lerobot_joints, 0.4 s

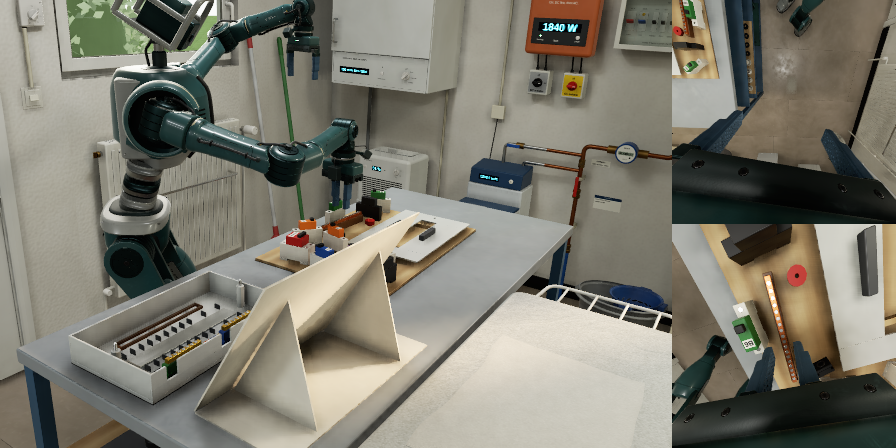R joints 73 23 -73 83 -107 98 15, 512 -95 87, 0 0 -100, 66 -75 0, 27. L joints 139 52 -114 82 -63 109 -116, 447 343 392, 0 0 -100, -57 82 0, 110. Torso joints 427. Base. Camera 210 -1740 624, 16 93 -34, 99 -16 4
{"right_j1.pos": 72.6, "right_j2.pos": 23.0, "right_j3.pos": -72.8, "right_j4.pos": 82.9, "right_j5.pos": -107.1, "right_j6.pos": 97.7, "right_j7.pos": 14.9, "right_grip.pos": 25, "left_j1.pos": 138.8, "left_j2.pos": 51.7, "left_j3.pos": -114.2, "left_j4.pos": 81.9, "left_j5.pos": -63.1, "left_j6.pos": 109.3, "left_j7.pos": -116.5, "left_grip.pos": 100, "t1.pos": 426.7, "forward.pos": 0.0, "left.pos": 0.0, "turn_left.pos": 0.0}

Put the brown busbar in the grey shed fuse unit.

{"right_j1.pos": 69.2, "right_j2.pos": 22.4, "right_j3.pos": -75.0, "right_j4.pos": 80.6, "right_j5.pos": -109.9, "right_j6.pos": 93.2, "right_j7.pos": 13.2, "right_grip.pos": 21, "left_j1.pos": 138.8, "left_j2.pos": 51.7, "left_j3.pos": -114.2, "left_j4.pos": 81.9, "left_j5.pos": -63.1, "left_j6.pos": 109.3, "left_j7.pos": -116.5, "left_grip.pos": 100, "t1.pos": 426.7, "forward.pos": 0.0, "left.pos": 0.0, "turn_left.pos": 0.0}
